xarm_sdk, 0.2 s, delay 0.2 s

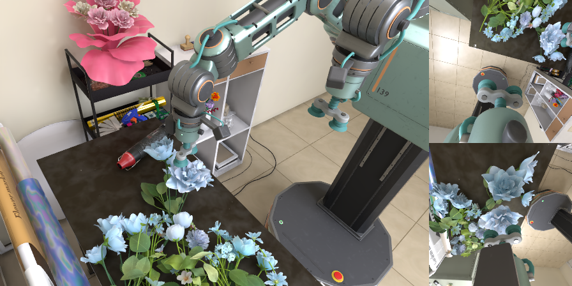R 696 -217 202, 2 1 -100, -90 -44 -2, 40. L 529 -17 377, 0 0 -100, 0 -100 0, 40. Camera 996 170 696, -52 -52 -67, -77 63 11
right.set_servo_cartesian([696.5, -216.5, 202.1, -178.7, 0.0, -63.6])
right.set_gripper_position(850)
left.set_servo_cartesian([529.4, -17.5, 376.7, -180.0, 0.0, 0.0])
left.set_gripper_position(850)

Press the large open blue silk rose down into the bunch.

right.set_servo_cartesian([701.7, -201.5, 200.4, -179.4, 0.1, -63.4])
left.set_servo_cartesian([529.1, -17.7, 376.9, -180.0, 0.0, 0.0])
